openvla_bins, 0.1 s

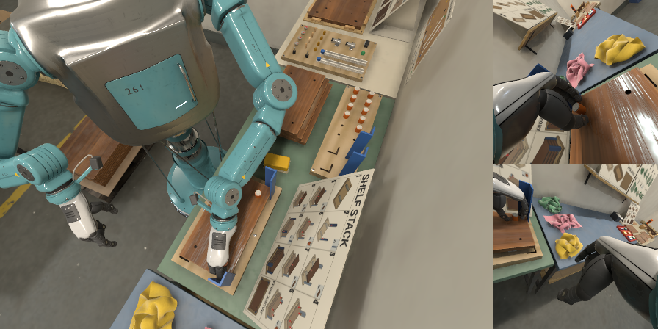R -346 162 647, 23 38 90, 18 89 -42, 47, tips 15 4 124, 15 89 126, 6 44 74. L -66 261 687, 9 57 81, 13 -82 56, 30, tips 15 -25 124, 24 -69 125, 7 -71 125. Base. Camera 808, -6 -45 -89

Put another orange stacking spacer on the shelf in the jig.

128 128 128 128 128 128 124 128 128 128 128 128 128 128 128 128 128 127 127 128 128 128 82 128 128 128 128 128 128 128 128 128 128 128 128
